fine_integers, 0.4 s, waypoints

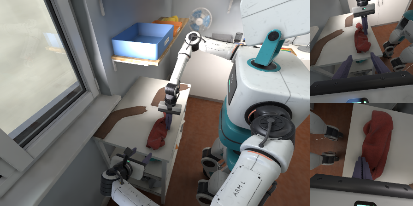R 400 -23 799, -1 21 -98, 100 4 0, 2. L 456 242 888, -2 -79 -61, -100 3 -1, 69. Base. Camera 254 578 1545, 27 -70 -66, -94 -34 -2
40005,-2289,79862,-20631,-21520,-2099,180,45576,24204,88830,16448,-16973,8159,6914,0,0,0

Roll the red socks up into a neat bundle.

40005,-2289,79561,-20635,-21522,-2103,20,45574,24205,88822,16449,-16973,8159,6914,-1,0,4
